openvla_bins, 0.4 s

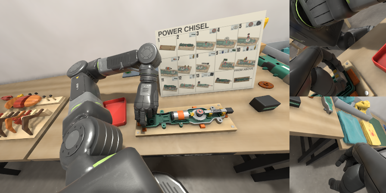R 467 181 33, 23 72 65, 66 -61 44, 18, tips 15 24 124, 15 70 125, 6 43 74, -10 41 66, -22 39 59. L -5 81 379, 6 79 61, 19 -61 77, 20, tips 15 -28 124, 24 -61 125, 6 -65 125, -10 -43 56, -22 -42 51. Base. Head 54 39. Camera 378, -16 -69 -71

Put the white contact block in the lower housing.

128 128 128 128 128 128 46 128 128 128 128 128 128 128 128 128 128 128 128 128 128 128 129 129 130 128 128 128 14 128 128 128 128 128 128 128 128 128 128 128 128 128 128 128 128 128 128 128 128
